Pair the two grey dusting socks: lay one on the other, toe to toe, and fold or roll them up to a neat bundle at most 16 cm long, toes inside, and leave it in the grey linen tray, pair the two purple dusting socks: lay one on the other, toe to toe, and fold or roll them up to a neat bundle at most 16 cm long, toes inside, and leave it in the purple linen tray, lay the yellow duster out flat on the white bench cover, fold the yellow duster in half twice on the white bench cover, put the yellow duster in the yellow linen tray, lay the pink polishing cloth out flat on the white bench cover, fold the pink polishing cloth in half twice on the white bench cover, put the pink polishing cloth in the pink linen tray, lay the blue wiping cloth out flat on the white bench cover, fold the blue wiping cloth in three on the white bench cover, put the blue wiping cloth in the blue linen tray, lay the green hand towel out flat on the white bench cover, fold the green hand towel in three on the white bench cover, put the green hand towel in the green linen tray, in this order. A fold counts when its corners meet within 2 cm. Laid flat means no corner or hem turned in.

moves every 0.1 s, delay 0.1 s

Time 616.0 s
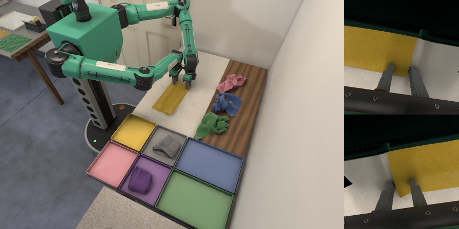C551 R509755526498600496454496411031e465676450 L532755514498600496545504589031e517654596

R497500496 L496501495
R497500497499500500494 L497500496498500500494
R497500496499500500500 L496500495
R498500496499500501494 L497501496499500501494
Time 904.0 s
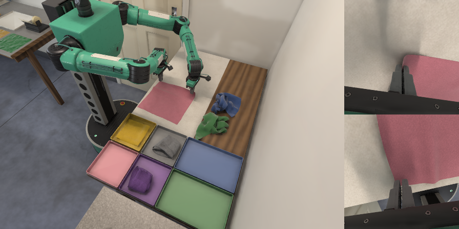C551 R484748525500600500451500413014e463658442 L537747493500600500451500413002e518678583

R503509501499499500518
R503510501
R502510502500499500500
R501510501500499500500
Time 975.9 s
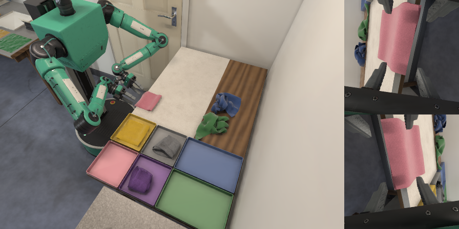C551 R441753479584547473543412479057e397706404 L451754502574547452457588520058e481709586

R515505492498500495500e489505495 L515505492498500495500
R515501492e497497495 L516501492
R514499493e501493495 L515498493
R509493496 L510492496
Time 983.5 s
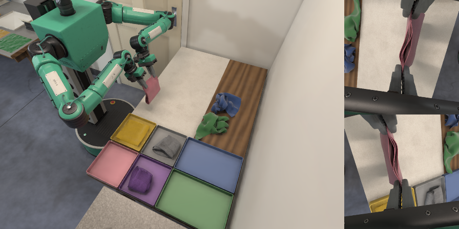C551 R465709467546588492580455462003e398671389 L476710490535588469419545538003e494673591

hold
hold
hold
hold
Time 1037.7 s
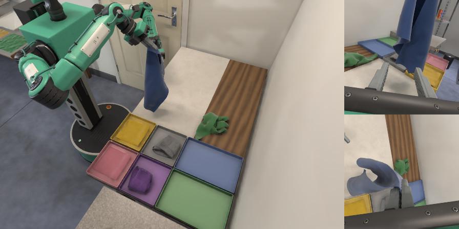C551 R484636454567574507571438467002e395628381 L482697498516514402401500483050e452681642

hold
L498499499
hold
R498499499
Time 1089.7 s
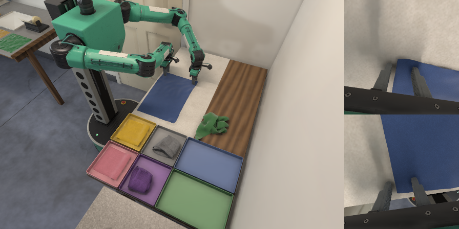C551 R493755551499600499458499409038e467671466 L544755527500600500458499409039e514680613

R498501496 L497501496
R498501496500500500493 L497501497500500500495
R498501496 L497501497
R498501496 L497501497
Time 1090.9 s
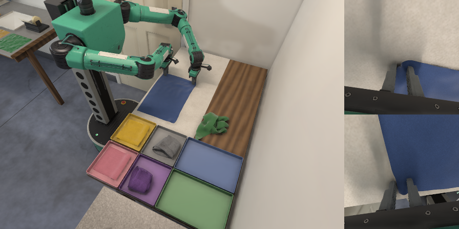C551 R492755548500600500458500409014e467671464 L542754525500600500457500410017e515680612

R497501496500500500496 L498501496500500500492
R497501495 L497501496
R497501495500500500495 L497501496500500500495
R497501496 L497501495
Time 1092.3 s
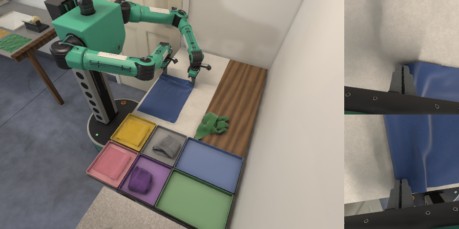C551 R491750545500600500458500409002e467668459 L541750521500600500457500410002e516679610

R492477487e499484485 L492477488
R493482486e499488486 L493482487
R494486488 L495485489e504494490
R496492493 L496492494
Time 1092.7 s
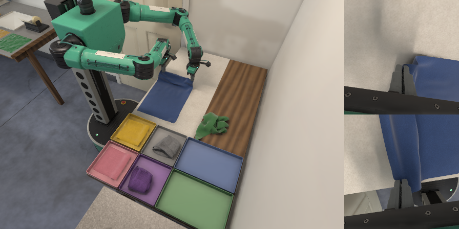C551 R488740540500600500458500409002e467661453 L538741517500600500457500410002e517676607

L498495497
hold
hold
hold
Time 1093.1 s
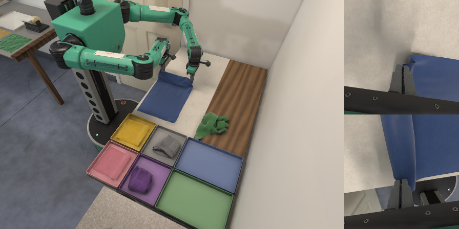C551 R488739539500600500458500409002e467659451 L537739516500600500457500410002e518675606

hold
hold
hold
hold
R497495496 L497495497
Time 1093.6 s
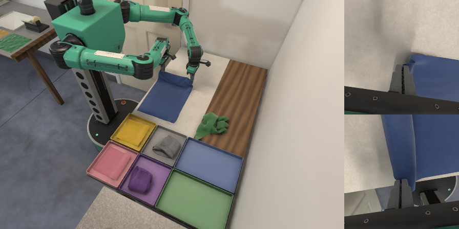C551 R488739539500600500458500409002e467659451 L537739515500600500457500410002e518675606

R495492492 L496491493
R493489489 L494488489
R492489488 L493488486
R491489486501500500500 L491489483501500499500
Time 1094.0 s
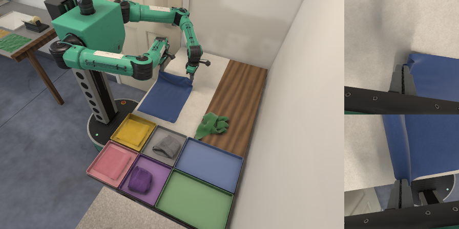C551 R485735535500600500458500409002e466657447 L536735512500600500457500410002e519674603

R490490483501500499500 L490489481
R489492480503500499500 L489491479503500498500
R489494478504500498500 L489493477504500498500
R488496476506500498500 L488496476506500497500
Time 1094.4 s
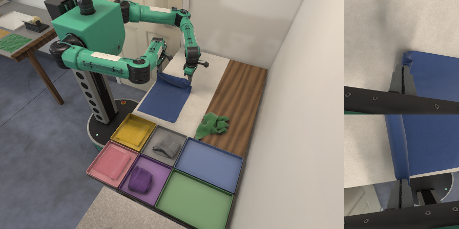C551 R482732528501600503458503409002e464655440 L532732504502600503457504410002e520673596

R488497475506500497500 L488498476507500497500e503496464
R488501476507500497500 L488501477507500496500e502496463
R489503478508500496500 L488503478508500496500e500497462
R489506480508500496500 L489505480508500496500
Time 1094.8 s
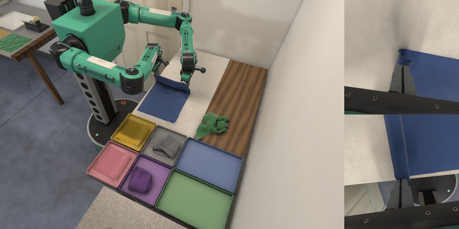C551 R478732518505599512458514410002e457656424 L528732495506599513457514411002e521671582

R489507481508500496500e478508466 L489505481508500496500
R490508484508500497500 L490507483507500496500
R491507486507500497500 L491507484507500496500
R492508487506500497500 L493508488506500497500
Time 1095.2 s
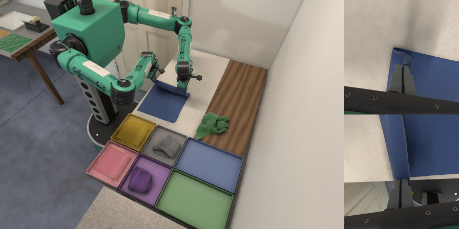C551 R474735510511596524459526413002e449660411 L524735487511596524459526413002e520671568

R494506489505500498500 L495506490505500497500
R496504494503500499500 L497503495
hold
L499499501
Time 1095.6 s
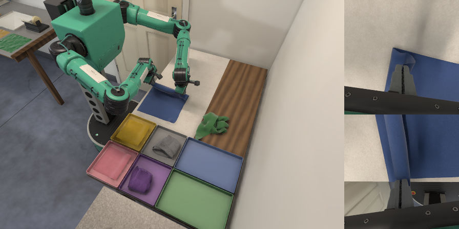C551 R472737506513595530460533414002e442664403 L522737483514594530460533415002e518672559

hold
hold
hold
R500499501
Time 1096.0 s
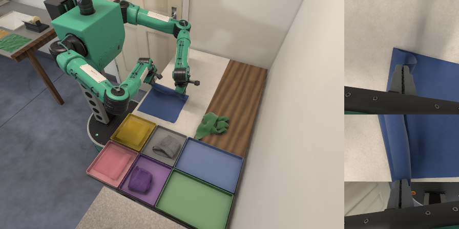C551 R472737507513595530460532414002e442664403 L522737483514594529460533415002e518672559

hold
hold
hold
R502495506497500501500 L502495506497500501500
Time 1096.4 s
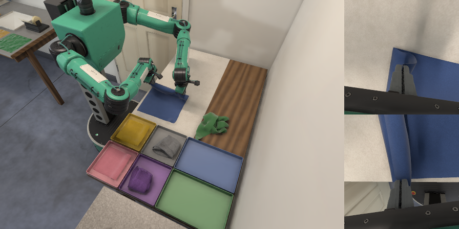C551 R472737507513595530460532414002e442664403 L522737483514595529460533415002e518672559

R505490511494500503500 L504490512494500503500
R508487517491500504500 L508486518491500505500
R509487521489500505500 L509486521490500505500
R511488527489500505500 L511487527489500505500
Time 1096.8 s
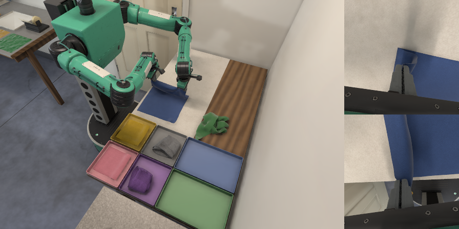C551 R475734512509597521459522412002e448661410 L525733488510597520458522412002e520671568

R514491531489500505500e530485551 L512490532489500505500
R516496536490500504500 L515495536490500505500
R517501538491500503500 L516501537492500504500
R514507533494500503500 L515507532494500503500e495502539
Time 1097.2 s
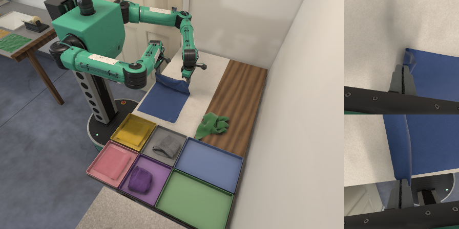C551 R482731527502600504458504409002e463655437 L532731504502600504457505410002e520672594

R510512524496500502500 L511512524496499502500
R506515514 L506515514
R502515507 L503516507
R500513503 L501514503500500500500
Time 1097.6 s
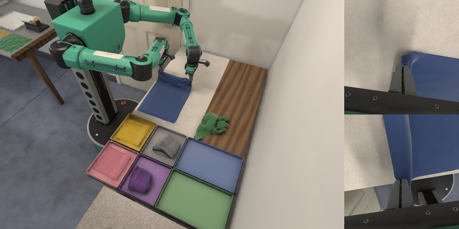C551 R486736535499600500458500409002e466658446 L535736511500600500457500409002e519673602

R499511502 L499511501
R499506501 L499506501
hold
hold
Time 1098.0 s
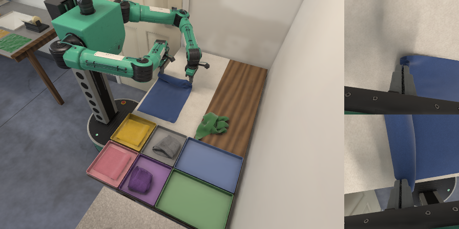C551 R486740536500600500458500409002e466661448 L536740512500600500458500409002e518676603

hold
hold
hold
R499499499
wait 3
R497496496 L497496496
R495493492 L496494493
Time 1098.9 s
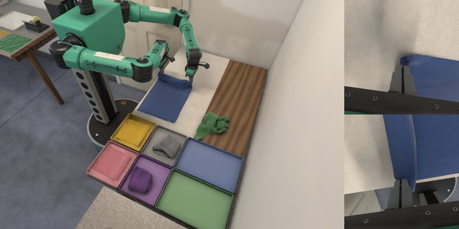C551 R486740535500600500458500409002e466660447 L535740511500600500458500409002e518676602

R494491489 L494492489
R493491487 L493491487
R492491484501500500500 L492491484501500499500
R491492481502500499500e493494477 L491493482503500499500
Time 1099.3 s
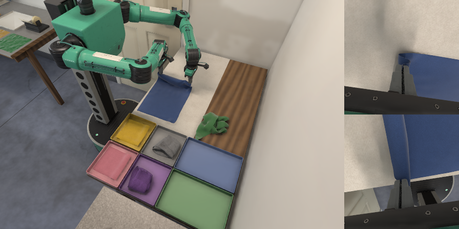C551 R484737530500600500458500409002e465659443 L533737507500600500458501409002e519675599

R489494479504500498500e491494473 L490495480504500498500
R488497479505500498500 L490497479505500497500e504496471
R488499479507500497500 L489499479507500496500
R489500479509500496500 L489498479509500496500
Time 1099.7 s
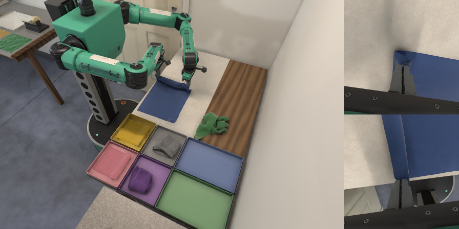C551 R480735522503600507458507410002e461656432 L530736499504600507458508410002e521675589

R489505480509500496500 L489503482510500496500
R490506482509500496500 L491503483509500495500
R491507484509500496500 L491505484508500495500
R492507486508500496500 L491506485508500496500
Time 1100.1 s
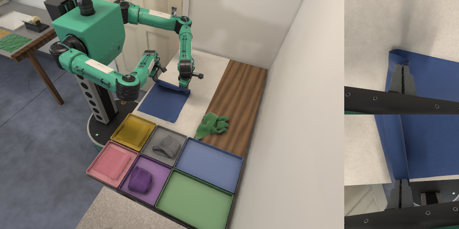C551 R476737514509598520459522412002e453660417 L526737491510597520459522412002e521673574

R494506488507500496500 L493506487507500497500
R495505490506500497500 L494505490506500497500
R496503495 L496502495
R498501499 L498500499
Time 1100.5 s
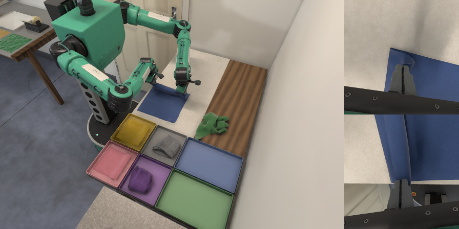C551 R474740509513595529460532414002e445665407 L524740486514595529460533414002e519674563

hold
L500499501
hold
hold
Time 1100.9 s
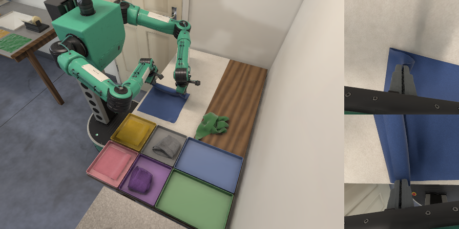C551 R474740509513595529460532414002e445665406 L524740486514595529460533414002e518674562

R497502496503500499500 L498502496502500499500
R495505492505500498500 L496505492505500498500
R493508488506500497500 L494508488507500497500
R493509487507500496500 L493508486507501496500
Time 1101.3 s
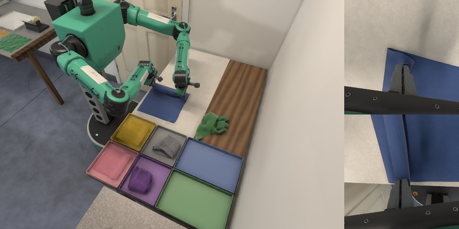C551 R473742507515593533461537416002e441667403 L523742484515593534460537416002e518675558

R493511488508501496500e474513479 L493510487507501496500
R493512489508500496500 L493511489507500496500
R494512490507500497500 L494511491507500496500
R495511492506500497500 L495511492506500497500
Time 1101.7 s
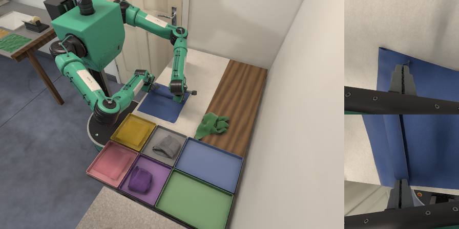C551 R470747501520587544463549421002e429674393 L520747478521587544463549421002e512677544

R497508494505500497500 L496509494505500497500e490501479
R497506496504500498500 L498507497504500498500e493497483
Le496497490
R499501500
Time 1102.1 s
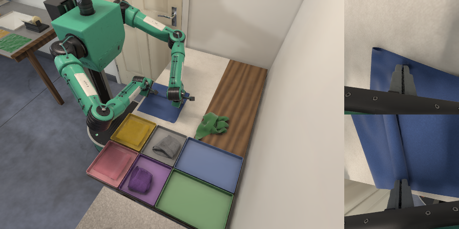C551 R469750499523584549464554424002e423677389 L519750476523584550464555424002e509677538

hold
L499500501
hold
hold
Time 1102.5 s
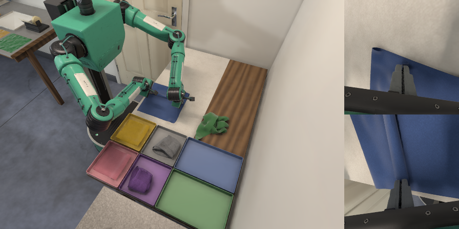C551 R469750499523584549464554424002e423677389 L519750476523584549464554424002e509677538

R499499502 L500499502
R500500503
hold
hold
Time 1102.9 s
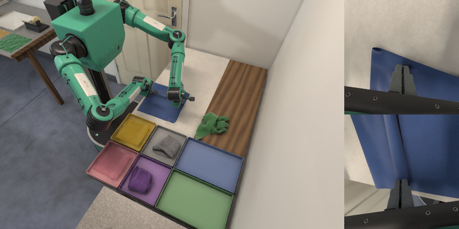C551 R469750499523584549464554424002e423677390 L519750476523584549464554424002e509677538

R499499501
hold
R500499502 L500500503
R502499505 L501500505
R502499508 L502499507
R502499509 L502499507
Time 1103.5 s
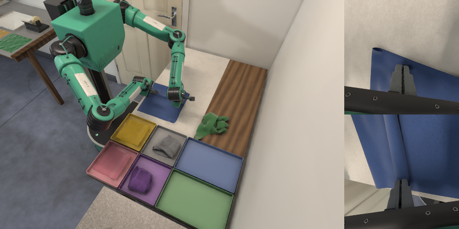C551 R469750500523584549464554424002e424677390 L519750477523584549464554424002e510677539

R502499508 L502499506
hold
hold
hold
